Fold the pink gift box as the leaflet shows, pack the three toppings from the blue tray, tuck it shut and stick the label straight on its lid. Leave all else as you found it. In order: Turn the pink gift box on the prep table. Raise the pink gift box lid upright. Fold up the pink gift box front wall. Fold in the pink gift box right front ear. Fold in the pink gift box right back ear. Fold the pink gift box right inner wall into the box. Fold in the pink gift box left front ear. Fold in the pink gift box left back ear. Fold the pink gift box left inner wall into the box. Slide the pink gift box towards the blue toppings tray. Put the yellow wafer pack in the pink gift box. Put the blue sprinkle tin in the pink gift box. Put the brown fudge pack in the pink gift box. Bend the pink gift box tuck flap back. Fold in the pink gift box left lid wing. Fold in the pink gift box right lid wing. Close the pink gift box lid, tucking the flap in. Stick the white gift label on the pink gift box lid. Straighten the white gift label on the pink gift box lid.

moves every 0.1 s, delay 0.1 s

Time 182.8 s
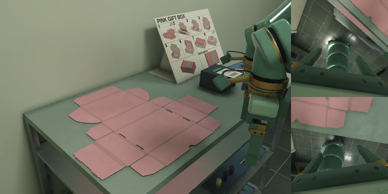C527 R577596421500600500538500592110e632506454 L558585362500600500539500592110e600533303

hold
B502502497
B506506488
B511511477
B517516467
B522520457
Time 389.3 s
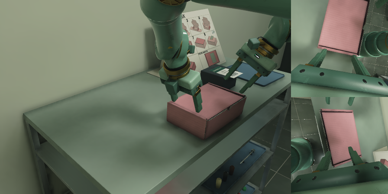C527 R573585443446584508438455564055e640511494 L532591420529591528569500428080e511499346

R518503524511500511497 L502489505498500502500e501496504
R517503523511500511500e527515509 L502489506498500502500
R517503522511500511497 L502490506498500502500e501497506
R517504522511499511500 L502490508498500502500
R518505523511499511497e543528505 L503493507498500502500e501500508
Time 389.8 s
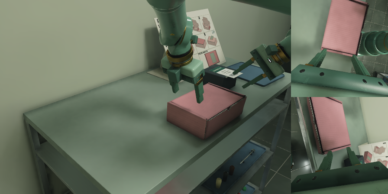C527 R583587457429566524451429550045e659521500 L533585423525594524570500428080e512496349

R518504524511500512500e550531501 L503492508498500502500
R519504523511500512500e551529497 L503494507498500502500e501501508
R518505522511499511500e549523494 L503494508498500502500
R518507523511499511495 L503496508498500502500e501502510
R518507524511499512500e540512491 L503495509498500502500
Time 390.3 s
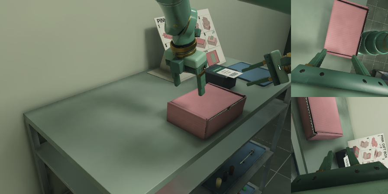C527 R592589469418547534465413535042e680533499 L535582427522595521570500428080e512495353

R518507524511499512500 L503496508498500502500
R518507524511499511500 L504496509498500503500
R517508523511499511497 L505498509498500502500
R512509523510499511500 L504498510498500502500
R508509522509499509500 L504498509498500502500
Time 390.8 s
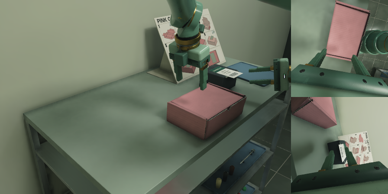C527 R602594483410518540486402514034e697538494 L537579433517597517570500428080e515493361

R505507519508500507500 L503498507
R504505515506500506500 L502499505499500501500
R502503509
hold
hold
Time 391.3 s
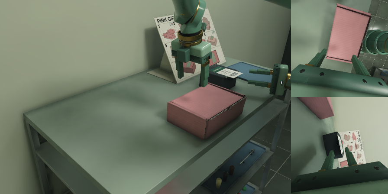C527 R605597491408505540496400503034e697541493 L538579436515598515570500428080e516492365

hold
hold
hold
R500499499
hold
hold
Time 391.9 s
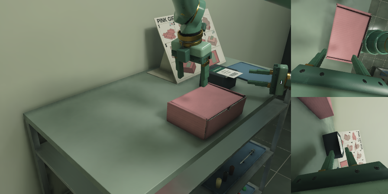C527 R605597491409505540496400504034e697541493 L538579436515598515570500428080e516492365

R501499500
hold
R500500500500500500496
R497500501
R494500502501500501492
R491499504
R489500504501500501494
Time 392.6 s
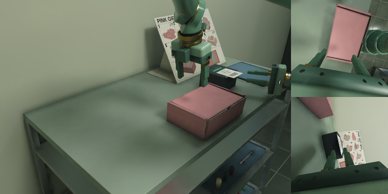C527 R603597492409504540497400503025e696541494 L538579436515598515570500428080e516492365

R487500505
R485499505501500501497e486502503
R485498505
R487499505 L500499500
R490499505
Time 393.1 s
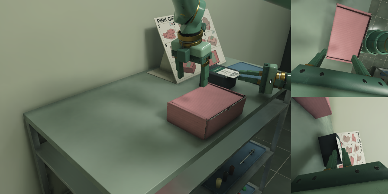C527 R595597495408502540499400501016e690542495 L538579436515598515570500428080e516492365

R493500504
hold
R499500500500500500503
hold
R501500500500500500495
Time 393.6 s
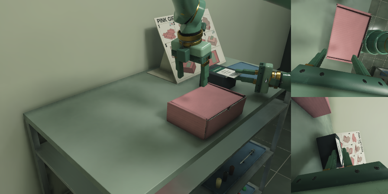C527 R592597496408502540499400501019e687543495 L538579436515598515570500428080e516492365

R501500500
hold
hold
R500499499501500500486
R500500500
hold
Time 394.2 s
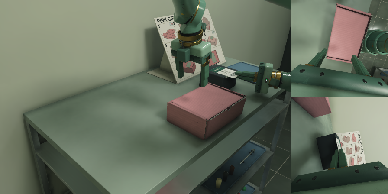C527 R593597496409502540498400501000e687543495 L538579436515598515570500428080e516492365

hold
hold
hold
R501500499
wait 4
R502499499499500500500
R503498498
R504497497
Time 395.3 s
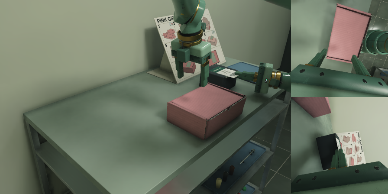C527 R593597496408501540499400501000e687543495 L538579436515598515570500428080e516492365

R503496497
R503496497
R503496497
R503496496
R503495496
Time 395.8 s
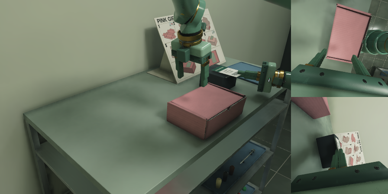C527 R595595494409502540499400501000e690542495 L538579436515598515570500428080e516492365

R503495497
R502495497
R502496497
R503496497
R503496497
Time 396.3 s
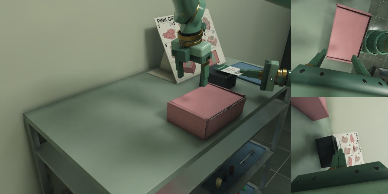C527 R596593493409502540499400501000e691541495 L538579436515598515570500428080e516492365

R502496497
R502495497
R502495497
R502496496
R502496497
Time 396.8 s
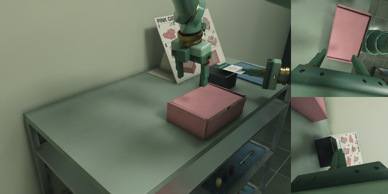C527 R597591491409502540499400501000e693540495 L538579436515598515570500428080e516492365

R501497498
R500498499
hold
hold
R500499493
R499498486e494503501
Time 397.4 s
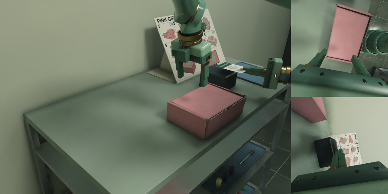C527 R597590490409501540499400501000e694540495 L538579436515598515570500428080e516492365

R496498478499500499500
R494497473
R493497470499500499500
R490497470499500499500
R487499470499500499500
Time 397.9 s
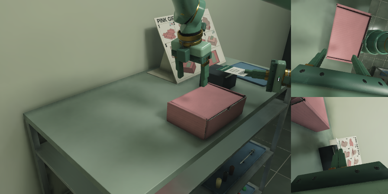C527 R595589479409503540497400502000e690544494 L538579436515598515570500428080e516492365

R485499470499500499500e479516495
R484499471499500499500
R482499472498500498500
R481500472498500498500
R479500473499500499500e473517489
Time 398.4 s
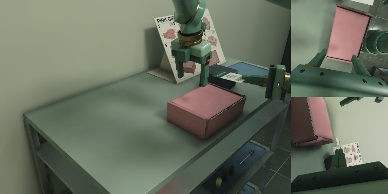C527 R586588463409507540495400505000e679554490 L538579436515598515570500428080e516492365

R478501474499500499500
R477501476498500498500
R478503476
R479503476499499499500e474513485
R479504477499499499500
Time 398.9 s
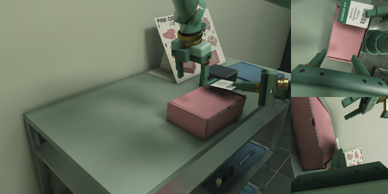C527 R574589449409510541492401508000e665563483 L538579436515598515570500428080e516492365

R481504481499500499500
R485504484499500499500
R489503488499500499500
R494502494
hold
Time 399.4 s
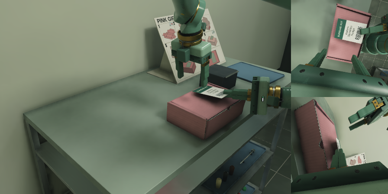C527 R565591440409512540491401509000e655569475 L538579436515598515570500428080e516492365

hold
hold
R501499499
L501500500500500500492
R500500500 L502500503
L504501507500500501479
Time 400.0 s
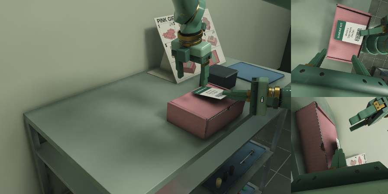C527 R564592439409513540490401510000e655569475 L538579436515598515570500428078e516492365

L506502510499500501500
R501500500 L507503513499500501485
R501501500 L508504514499500501500
R501501500 L509505514499500502487
R501501500 L509506514499500502500
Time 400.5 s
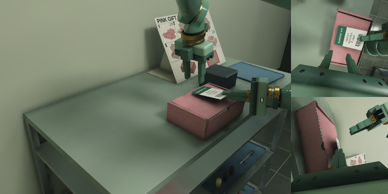C527 R564592440409513540490401510000e655569475 L541581442514598513570500428042e519493372

R501501500500501500500 L508507514499500501489
R500501500 L508507514499500501500
R500501500 L508507514499500502491
L508508514499500502500
R501501500 L508509514499500502500
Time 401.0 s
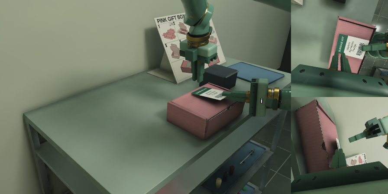C527 R564593440410513541490401510000e655569474 L546584449511599511570500428009e524496382

R500501500 L507510513499500502500
R500501499 L506512511499500502491
R500501499 L505513508499500501500
R500501499e497497501 L503512506
R500501499 L502511503
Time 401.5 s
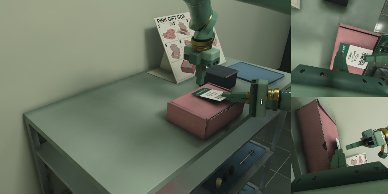C527 R564593440410513541490401510000e655570474 L549591456508599508569500428000e529501390

L501508502
hold
hold
hold
L500500500
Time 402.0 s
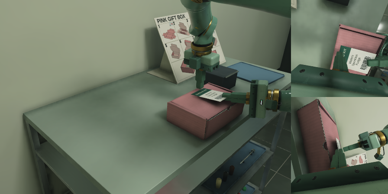C527 R564594439410513541490401510000e654569474 L550594457508599508569500428000e530504392

R500500500
L500500499
R501500500 L500500499
L499501500
R501501500 L500502500
L500502499
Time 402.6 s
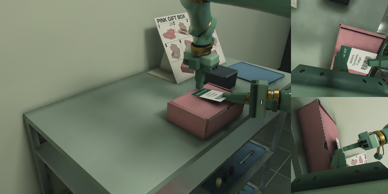C527 R564594440410513541490401510000e654569474 L549595457508599508570500428000e530504392

R501501499 L500503499
L500503499
L501502499
L501502499
L501502500
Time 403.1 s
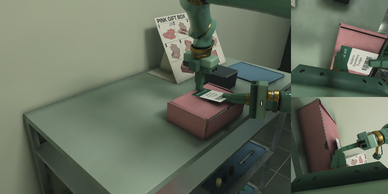C527 R564594440410512541491401509000e654569474 L549596457508599508569500428000e530505392

R500500500 L500502500
L500502500
L500503500
R500500500500500500500 L500500500
hold
hold
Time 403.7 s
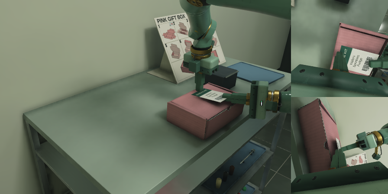C527 R564594439410512541491401509000e654569474 L549597457508599508570500428000e530506392

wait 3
R500499500499500499514
R501498500500500500509
hold
R501498499500500500500
hold
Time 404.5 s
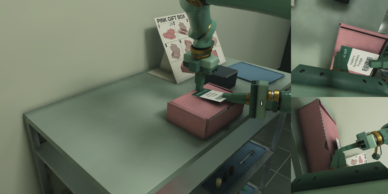C527 R565594440410512541491401509002e654569474 L549597457508599508570500428000e530506392

hold
hold
R502500499
R504500498
R505499498
R506499497
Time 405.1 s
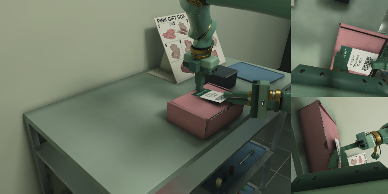C527 R565594439410512541491401509008e655569474 L549597457508599508570500428000e530506392

R507499497
R507498496
R507498496
R507498497
R506499497
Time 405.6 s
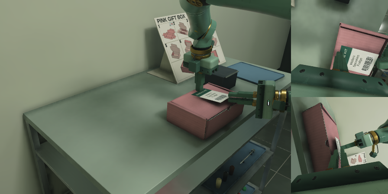C527 R569593437410512541491401509008e658571474 L549597457508599508570500428000e530506392

R505499497
R504500498
hold
R501499500
hold
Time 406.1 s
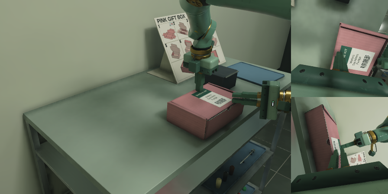C527 R571593436410512541491401509008e659571473 L549597457508599508570500428000e530506392

hold
R500500500
hold
R501499500500500500505
R504496503500499500500 L501498499
R509492507500499500503 L501496498499500501500
R515489513499499500500e512487517 L501495498
R519489519499499500508 L502496497499500501500
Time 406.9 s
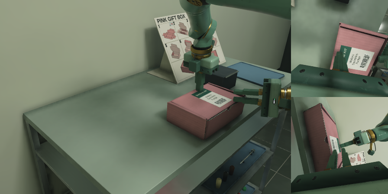C527 R573591438409513540490401509014e661570476 L549596457508599507569500428000e530505392

R521490524 L503498496499500501500
R521491527501500500510 L505499495499500501500
R521494528e525478519 L506499494499500501500
R522495530500501500511 L507500493499500501500
R521496530 L508500492
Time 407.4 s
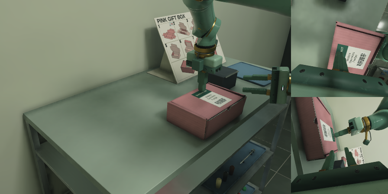C527 R584586451409513539490401509032e673559487 L551595454506600506570500428000e530503392

R521497530501501501512e526477512 L508499492499500501500
R521497530501502501500 L507499492
R521496529500502500514 L506499492
R522496529501501500500 L506500493
R522497529501501500513e527476503 L506501493499500500500
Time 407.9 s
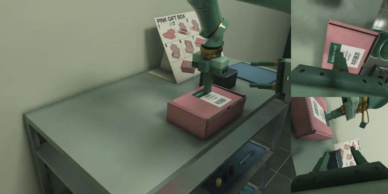C527 R596585467410513541491401510069e689546493 L555595450504600505569500428000e530501392

R521498527 L506502494
R519498525500501501508 L506503494
R516499520501501501500 L505502495
R512499515501501500500 L503501496
R506499508
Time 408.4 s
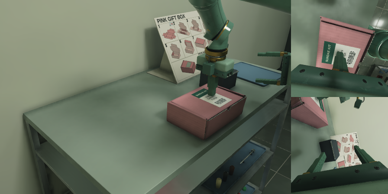C527 R607584481410511543492401509090e703535493 L558597447504600504569500428000e530500392

R502500502
hold
hold
hold
L500501500
hold
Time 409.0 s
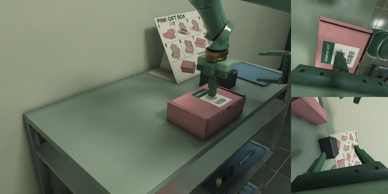C527 R608584483411511543491401508090e705534493 L558597447504600504570500428000e530500392

L500502499
L501502499
L501502499
L500502499
L500503499
L500504499
L500505499
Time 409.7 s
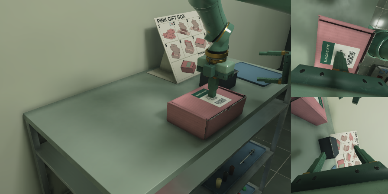C527 R608584483411511543491401508090e705534493 L558598447504600504570500428000e530501392

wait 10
L501504499
L501503499
hold
L500502500
L499502501
L498502502
L498501502
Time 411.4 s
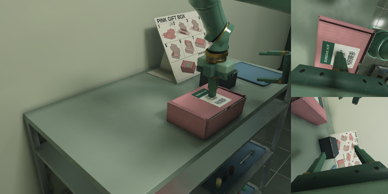C527 R608583483411511543491401508090e705534493 L558598447504600504570500428000e530501392

L497501503
hold
L498501502
hold
hold
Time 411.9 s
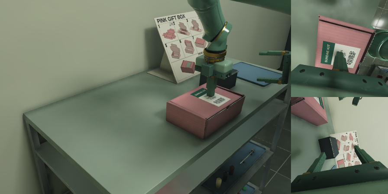C527 R608583483411511543491401508090e705534493 L557598448504600504570499428000e530501392

hold
L500499500
L500497500501500500514
L501495500501500501509
L502494500500500502525
L505496502500500502500
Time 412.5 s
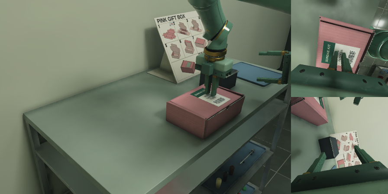C527 R608584483411511543491401508090e705534493 L557596448503600504570501428016e531500392

L507498504501500502540
L507499505501500502521
L506500505500500501514
L505501504
L504502503
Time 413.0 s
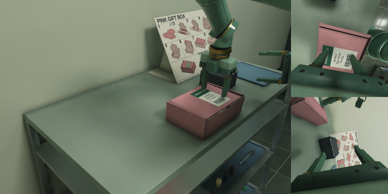C527 R608584483411511543491401508090e705534493 L561596450501600505570503428070e533499395

L502503501
L500504500
L500504500
L500504499
L500503499
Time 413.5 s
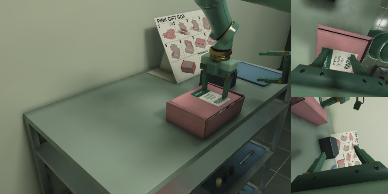C527 R608584483411512543491401508090e705534493 L561598451501600505569503428070e534501396

L500503500
L500504500
hold
L500505499
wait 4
L500502499
L500499499
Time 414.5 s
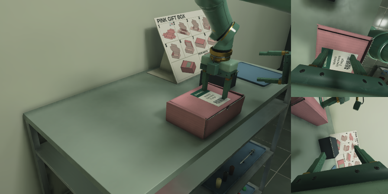C527 R608584483411511543491401508090e705534493 L561598451500600505569503428070e534501396

L499495499
L498493498
L495493495
L491495492
L488497489
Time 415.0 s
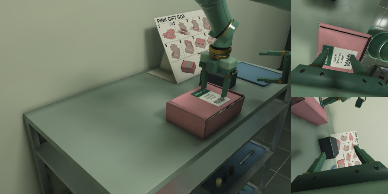C527 R608584483411511543491401508090e705534493 L559595449501600505570503428070e532499393

L489499488
L490501489
L491503490
L494505493
L498506496
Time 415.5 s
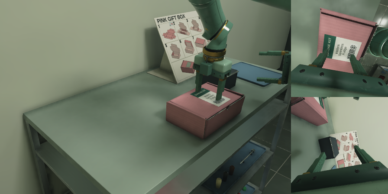C527 R608584483411512543491401508090e705534493 L554596444501600505570503428070e528498389

L500505499e497508498
L500504500
L500503500
L500503500
L500504500
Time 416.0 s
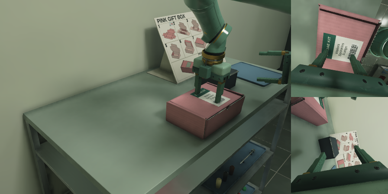C527 R608584483411511543491401508090e705534493 L553598444501600505569503428070e528501388

hold
L500505500
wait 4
L500498500500500499505
L499492500500500499507
L498482499501500498500
L496475496502500497508
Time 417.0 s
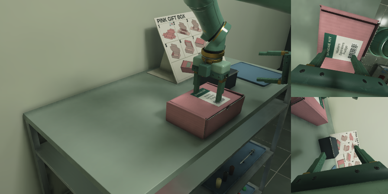C527 R608584483411512543491401509090e705534493 L553594444502600505569502428077e527499387

L492472492502500496500
L489473489502500495507
L486475488503500495500
L485477487503500495504
L484479485503500495500
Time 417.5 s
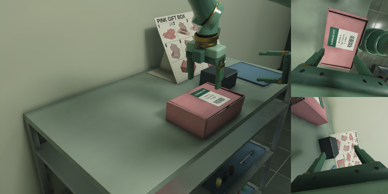C527 R608584483411511543491401508090e705534493 L547580438510599510569500428095e520492373

L482480483504500496503
L482483482503500496500
L483485484503500497500
L486489487502500497500
L490493489502500498500
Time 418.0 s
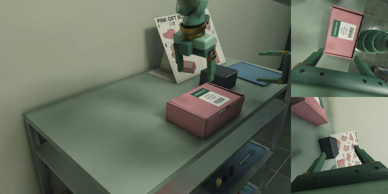C527 R608584483411511543491401508090e705534493 L538572431517597516570500428098e515490358

L495497494
L499499498500500500504
hold
hold
hold
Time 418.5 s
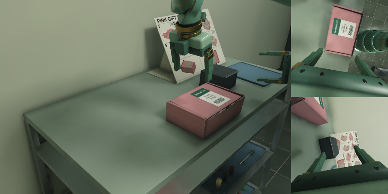C527 R608584483411511543491401508090e705534493 L536571428518597517569500428102e514491353

hold
hold
L500500500500500500503
hold
L500499499500500500494
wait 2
